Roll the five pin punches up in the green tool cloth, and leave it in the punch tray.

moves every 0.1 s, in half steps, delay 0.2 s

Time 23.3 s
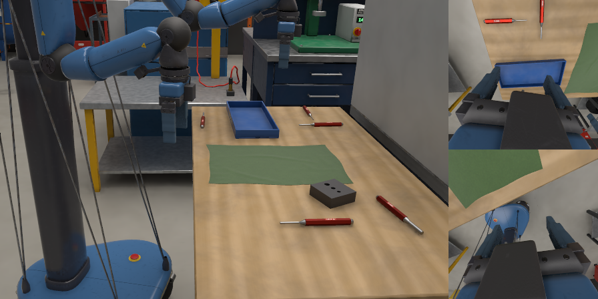C523 R475592495500600500483500401094e402555519 L551568595500600500483500401094e477535612

hold
B502498501
B506494503
B511488506
B516482509
B521476512
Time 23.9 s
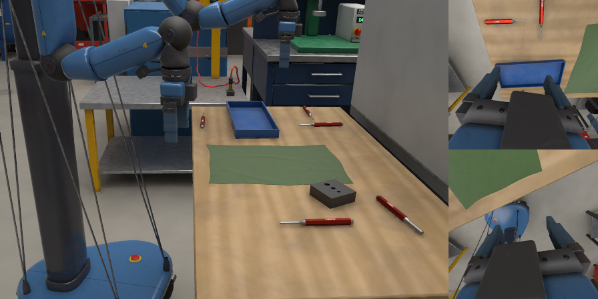C523 R477591494500600499484500401094e403555518 L552568595500600500484500401094e478535611

B526472514
B529469516
B532466518
B534463519
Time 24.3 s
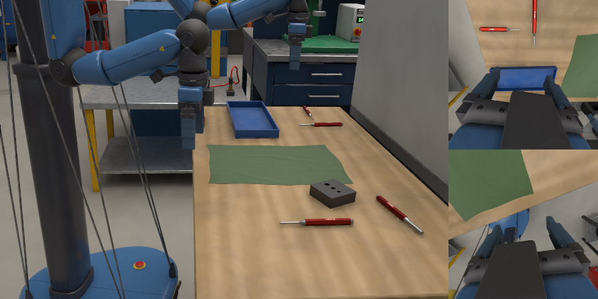C523 R488592484500600500488500401094e412555507 L559568588500600500488500401094e484535603

B534463520
B534463520
B534464518
B532466517
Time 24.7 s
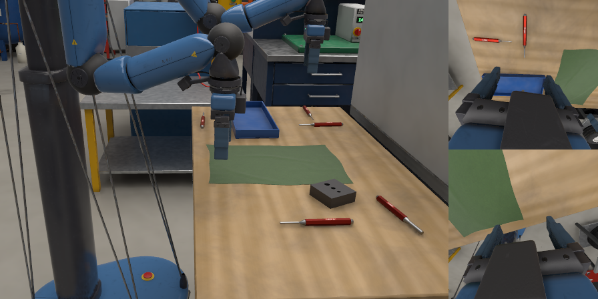C523 R506592472500600500494500400094e429555490 L571568579500600500494500400094e494535590

B529469516
B525472515
B521477512
B516483509
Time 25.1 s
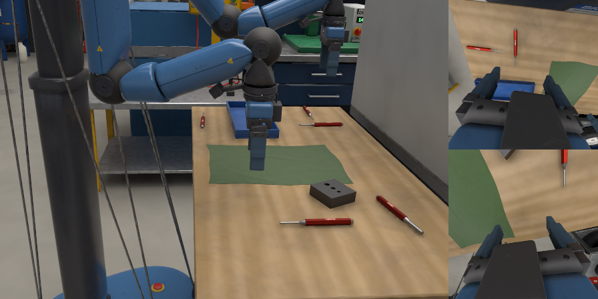C523 R523592461500600500499500400094e445555475 L582569572500600500499500400094e505535578

B511488506
B505494503
hold
hold
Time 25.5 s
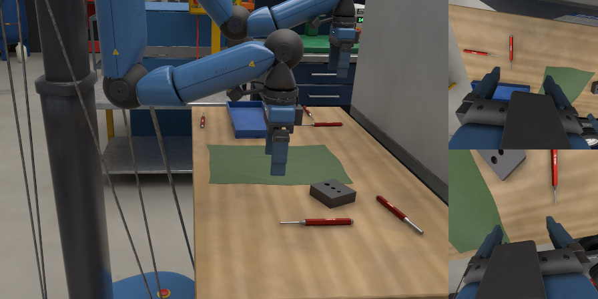C523 R531592456500600500502500400094e454555467 L587569568500600500501500400094e511535572

hold
hold
hold
R505502495500500500460 L502504498500500500460
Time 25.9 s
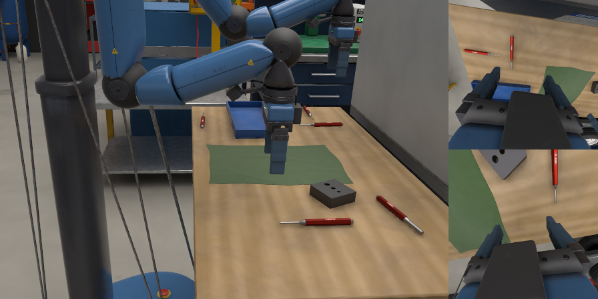C523 R530592457500600500502500400094e454555467 L586568569500600500501500400094e511535572

R517506483500498500460 L501522508500498500460
R534510469500498500460 L499544520500496500460
R553516452500498500460 L499568530500494500500
R567520438500496500460 L500584535500492500460
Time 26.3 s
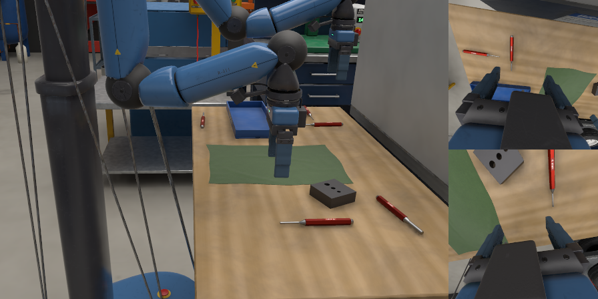C523 R533593454500600500503500400084e456555467 L587572570500600500502500400093e510535573

R574522434500494500473 L502590537500492500465
R572522435 L502588535500492500500
R556518447500496500500 L501570529500494498500
R539512462 L499548520500496498500
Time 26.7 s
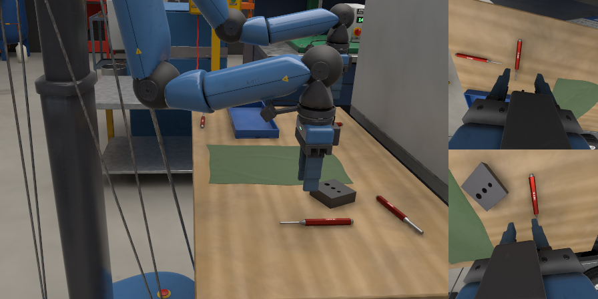C523 R548597441500600500506500400036e470553463 L587591578499600500508500400054e508537576

R519504481 L498524512
R505498495498500498500
hold
hold
